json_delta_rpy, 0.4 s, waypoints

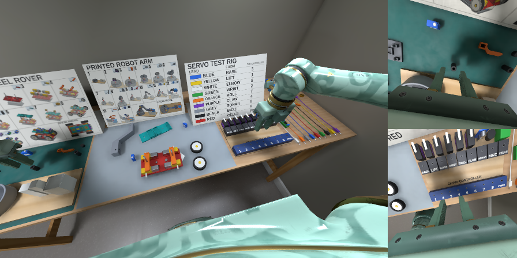R 382 -355 141, 0 0 -100, 2 -100 0, 31. L 489 576 60, 0 0 -100, 3 -100 0, 34. Base. Camera 133 -18 535, 60 -15 -78, -24 -97 0

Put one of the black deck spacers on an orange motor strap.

{"right": {"position": {"x": 0.1, "y": -0.1, "z": -0.1}, "rotation": {"roll": -0.1, "pitch": 0.1, "yaw": 0.0}}, "left": {"position": {"x": -1.1, "y": -3.1, "z": -38.8}}, "base": {"forward": 0.0, "left": 0.1, "turn_left": 0.0}}
